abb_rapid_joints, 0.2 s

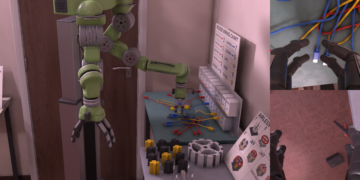R joints 63 5 75 38 106 164 39, 297 -618 265, 0 0 -100, 100 7 0, 126, tips 18 -74 147, 18 74 147, -18 74 147, -18 -74 147. L joints 9 -38 90 33 32 -103 127, 425 248 42, -1 0 -100, 24 -97 0, 23, tips 18 20 147, 18 -19 147, -18 -19 147, -18 19 147. Torso joints 821. Base. Camera 847 -1629 918, -33 87 -37, 93 36 1
T_ROB_R: MoveAbsJ [62.8,4.6,75.4,38.1,105.5,164.2,38.6], vmax, fine, tool0;
T_ROB_R: g_MoveTo 126.1;
T_ROB_R: Set_thumb [18.4,-73.8,146.7];
T_ROB_R: Set_index [18.4,73.7,146.7];
T_ROB_R: Set_middle [-18.4,73.7,146.7];
T_ROB_R: Set_ring [-18.4,-73.7,146.7];
T_ROB_L: MoveAbsJ [8.5,-38.3,89.7,33.3,32.0,-102.8,127.2], vmax, fine, tool0;
T_ROB_L: g_MoveTo 22.8;
T_ROB_L: Set_thumb [18.0,19.7,146.7];
T_ROB_L: Set_index [18.4,-19.1,146.9];
T_ROB_L: Set_middle [-18.4,-19.0,146.8];
T_ROB_L: Set_ring [-18.4,19.0,146.7];
Set_torso [820.9];
Set_base [0.0,0.0,0.0];

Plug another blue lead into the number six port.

T_ROB_R: MoveAbsJ [62.8,4.5,77.0,36.3,106.3,163.4,39.4], vmax, fine, tool0;
T_ROB_L: MoveAbsJ [8.2,-38.2,88.2,35.3,32.4,-103.7,126.4], vmax, fine, tool0;
T_ROB_L: g_MoveTo 22.9;
T_ROB_L: Set_thumb [18.0,19.8,146.7];
T_ROB_L: Set_index [18.4,-19.2,146.9];
T_ROB_L: Set_middle [-18.4,-18.7,146.5];
T_ROB_L: Set_ring [-18.4,18.9,146.5];
Set_torso [817.1];
Set_base [0.1,0.1,0.0];
